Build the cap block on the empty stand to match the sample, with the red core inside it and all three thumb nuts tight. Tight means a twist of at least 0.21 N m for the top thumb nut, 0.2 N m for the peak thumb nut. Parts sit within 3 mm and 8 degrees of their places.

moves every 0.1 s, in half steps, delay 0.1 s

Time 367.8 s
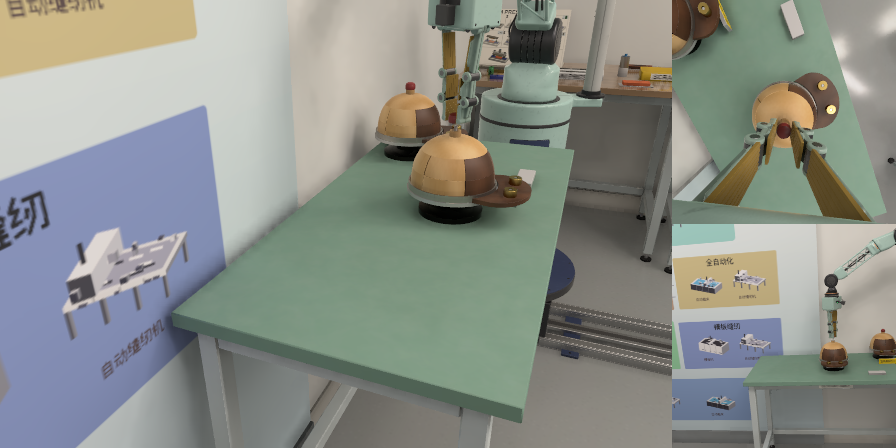C525 R560568535500600500558500418026e610426626

R503510503
R500512500
R500512500
R500510500
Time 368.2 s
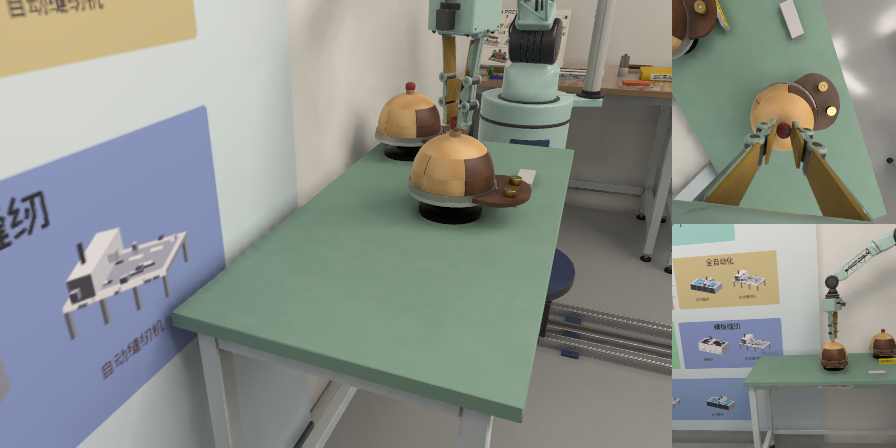C525 R560570536500600500558499418026e609426625

R502510501
R500510503
R500500500
hold
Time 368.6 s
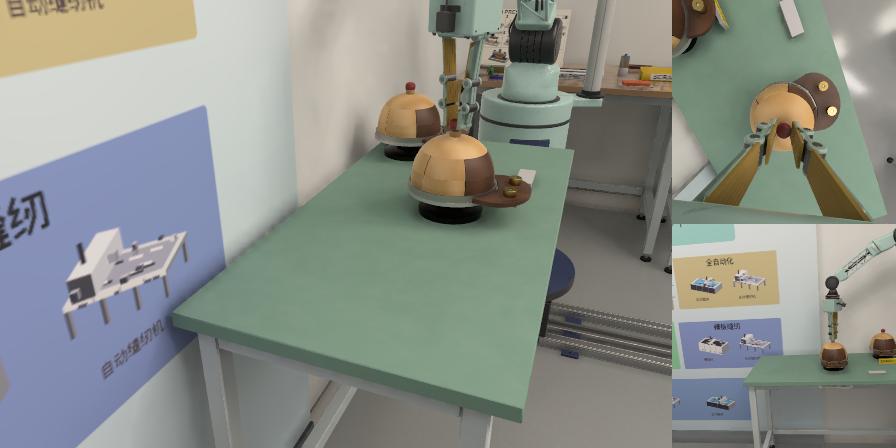C525 R560571536500600499558499418026e609426625

hold
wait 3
R499500502500500500510
hold
hold
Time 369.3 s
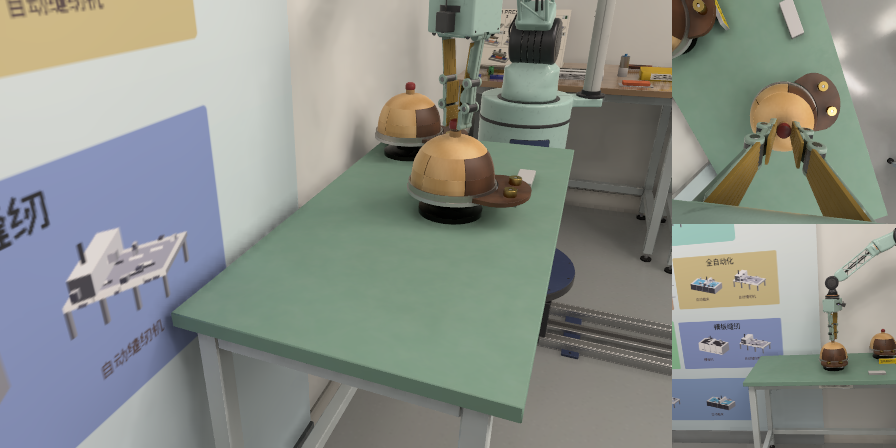C525 R560571536500600500558499418026e609426625

hold
R500500500500498500500
R498500499500490500500
R495500496502480501500
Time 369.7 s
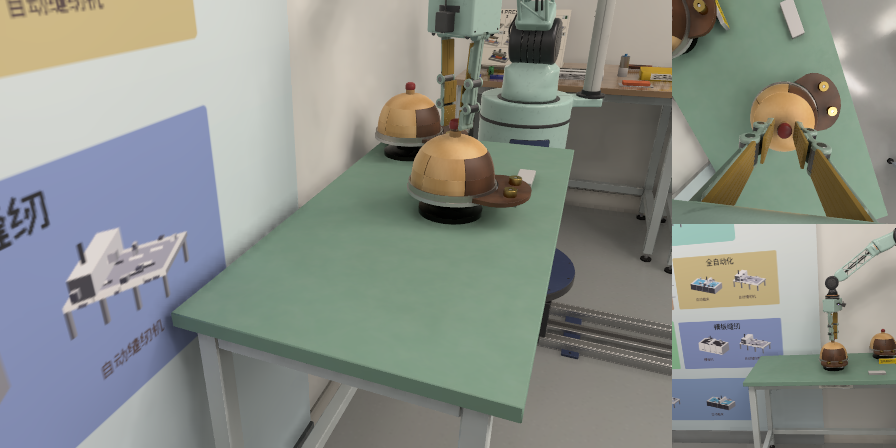C525 R560571536500600500558499419036e609426625

R495500496502472501500
R498500496500470500500
R498498499500480500500
hold
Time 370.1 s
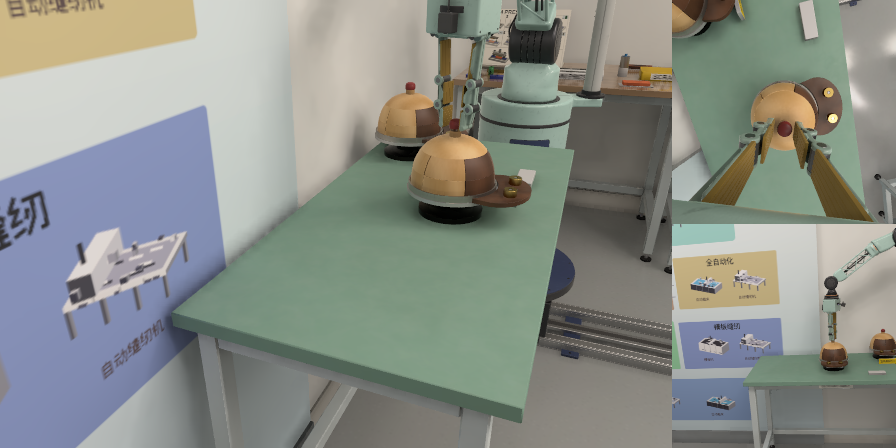C525 R559571535500600500573500431036e609427624

hold
R500500500500500500463
hold
hold
hold
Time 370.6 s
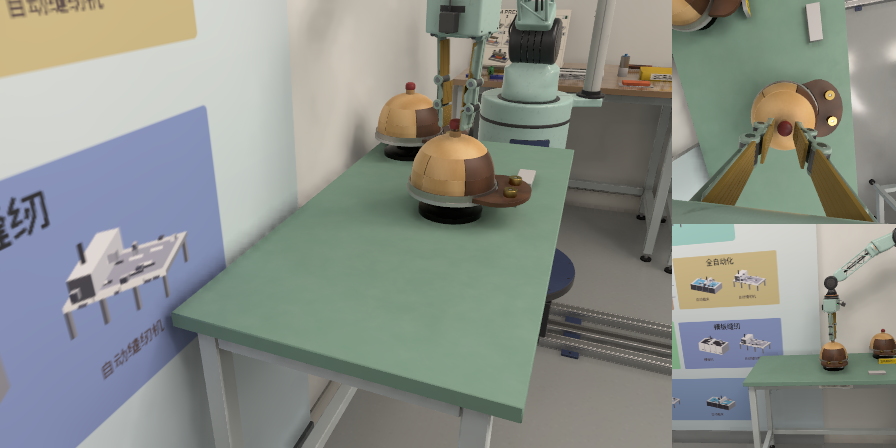C525 R559571535500600500575500434034e609427624

hold
hold
hold
hold
R499500502500534500500
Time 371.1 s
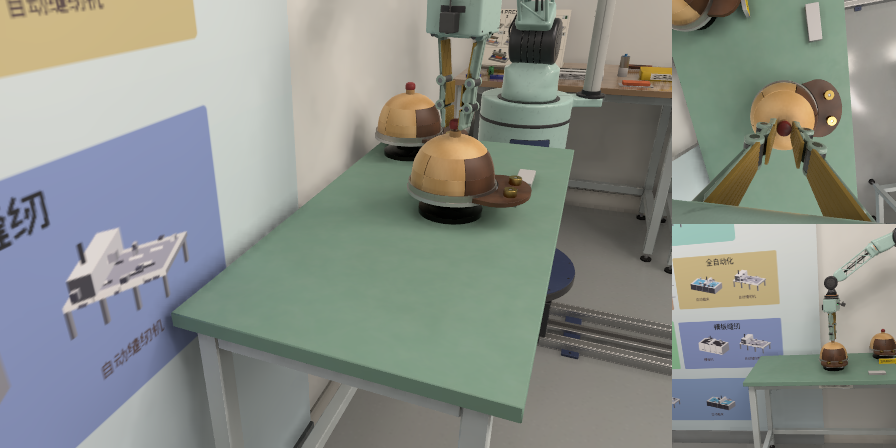C525 R560571535500600500575500434026e609427624

R499500502500570500500
R499500502500580500500
R500500500500580500500
R500500500500580500500
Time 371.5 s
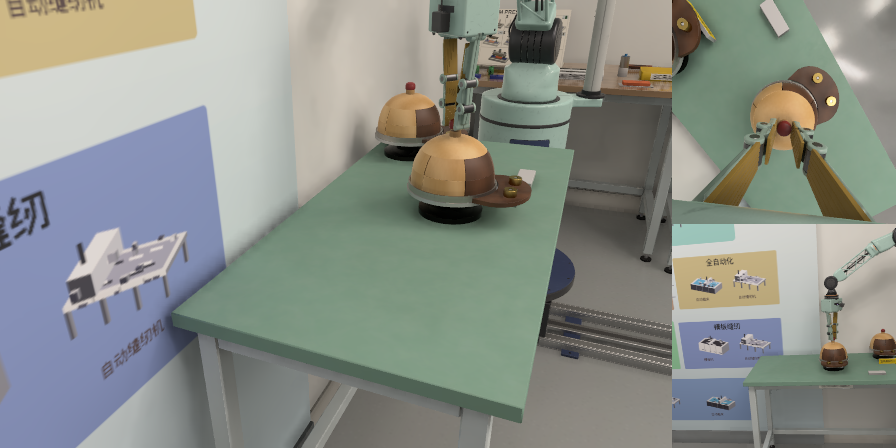C525 R560571535500600500535500406026e609427624

R500500500500580500500
R500500500500578500500
R498500499500580500500
R498500499500580500500
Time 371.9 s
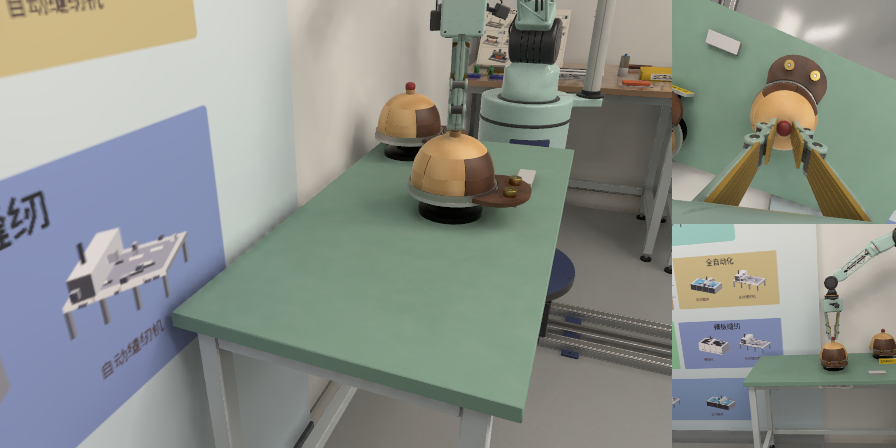C525 R560571535500600500474500404026e609427624

R498500499500578500500
R498500499500578500500
R500500497500580500500
R500500497500580500500
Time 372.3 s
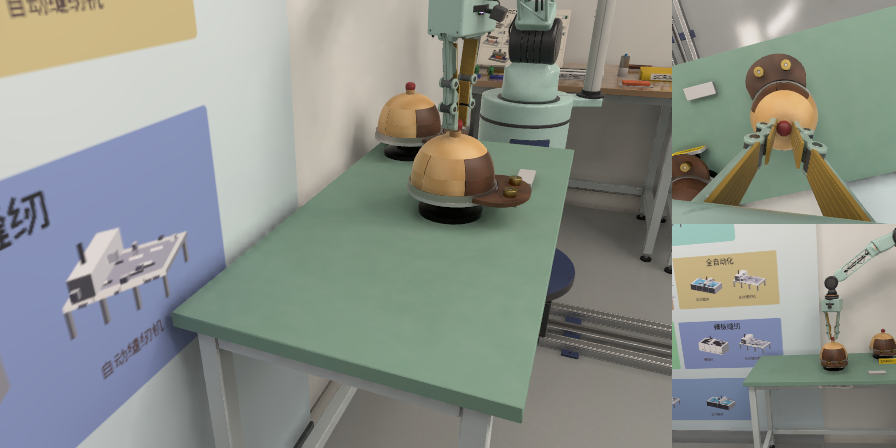C525 R560571535500600500423500437026e609427625

R500500497500578500500
R497500497500578500500
R497500497500580500500
R497500497500580500500
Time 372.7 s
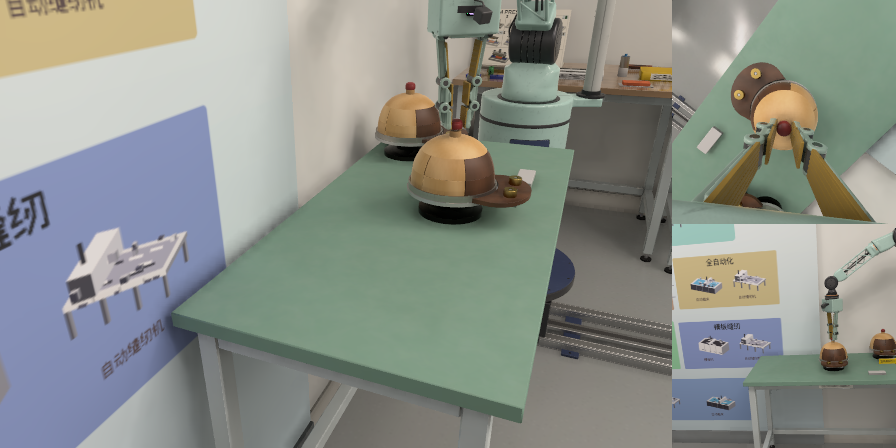C525 R560571535500600500400500493026e609427624

R498498496499578502500
R497498497499578502500
R497498497500580500500
R497498497500580500500
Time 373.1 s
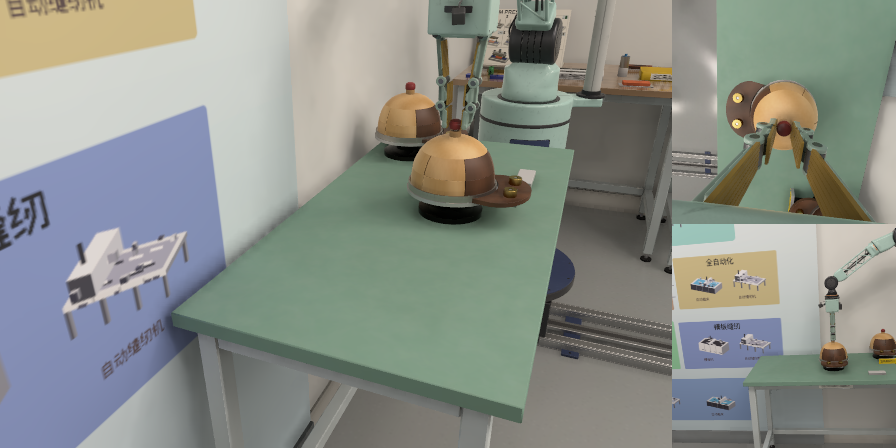C525 R560571535500600500415500552026e609427624

R497498497499578502500
R497498497499578502500
R497498497499580502500
R496498499499580502500
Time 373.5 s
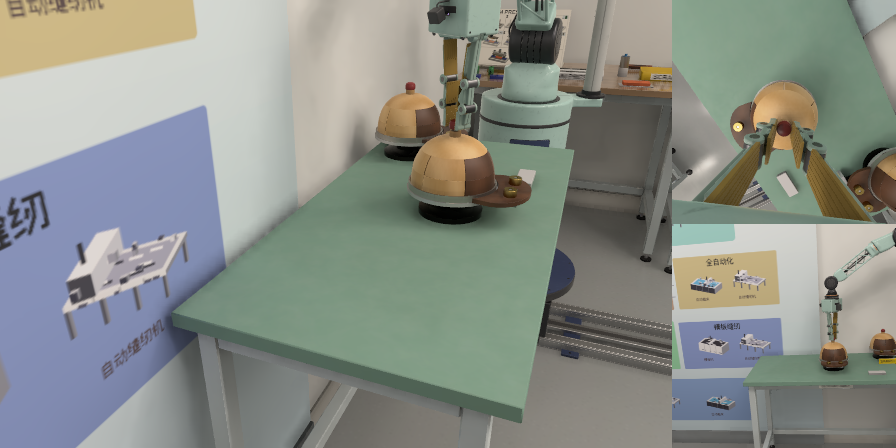C525 R560571535501600500461500592026e609427624

R496498499500580503500
R496498499502580501500
R496498499500578500500
R496498499500580500500
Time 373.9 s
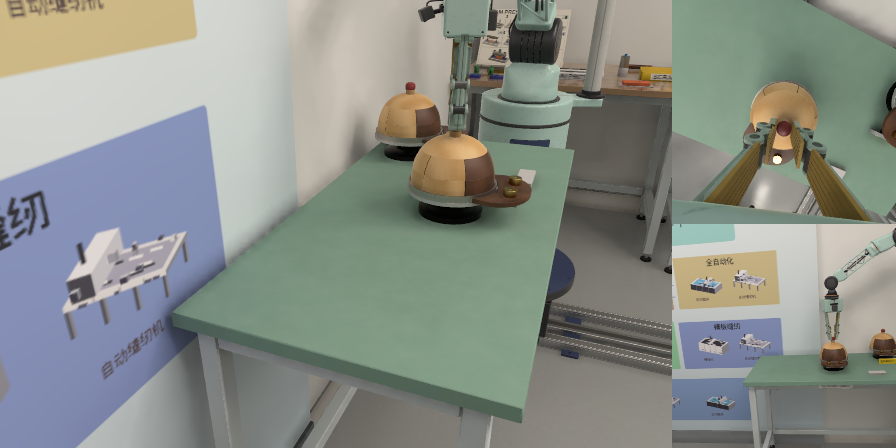C525 R560571535500600500522500598026e609427624

R496498499502578501500
R496498499500578503500
R497498500499580502500
R497498500500580500500
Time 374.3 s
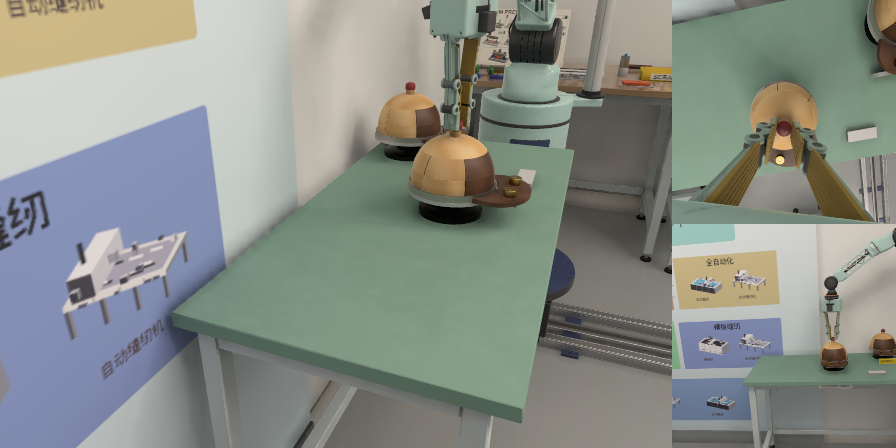C525 R560571535500600500574500568026e609427624

R496498502500580500500
R496498502500580500500
R497498500500578500500
R497498500502578501500
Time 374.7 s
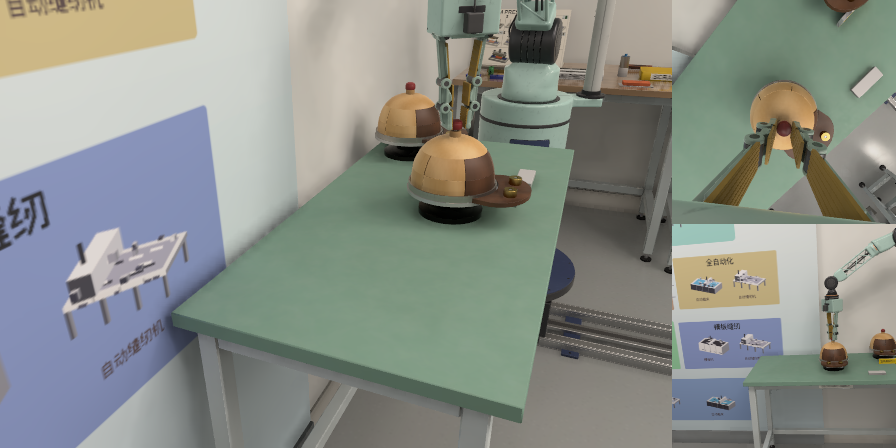C525 R560571535501600500599499512026e609427624

R497498500502570501500
R497498500500540500500
hold
hold
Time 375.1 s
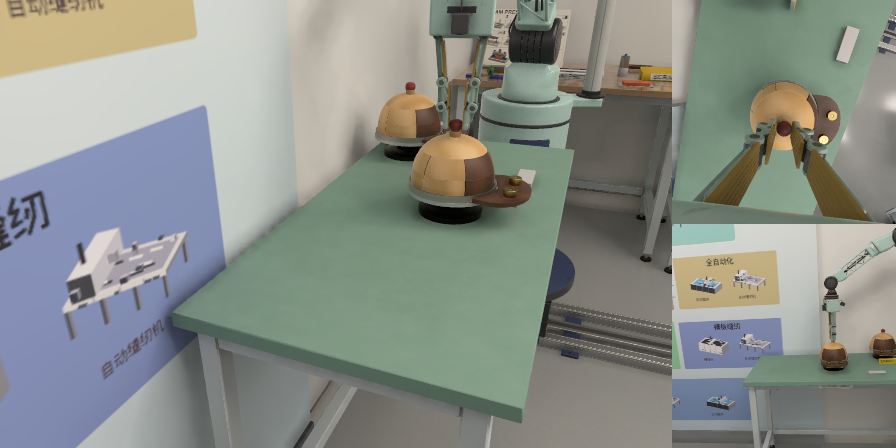C525 R560571535500600500596500471026e609427624

R499498502500498500510
hold
hold
hold
hold
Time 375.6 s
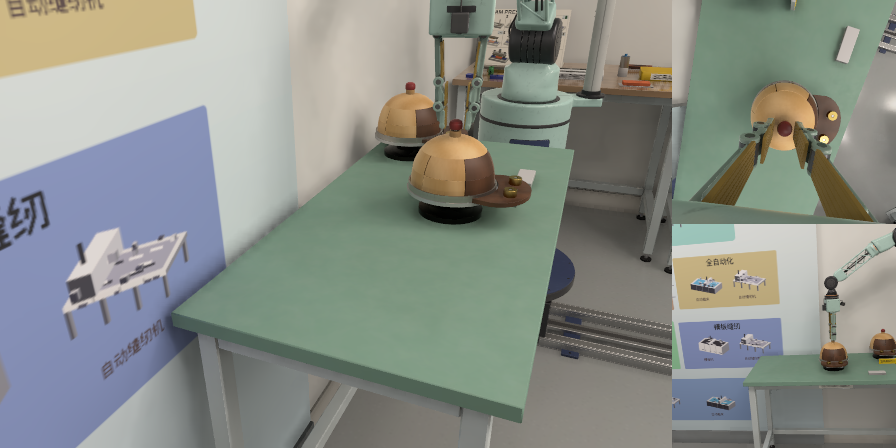C525 R559571535500600500596500472037e609427624

R500500500500492500500
R500502500500480500500
R500502500500458500500
R500502500500436500500
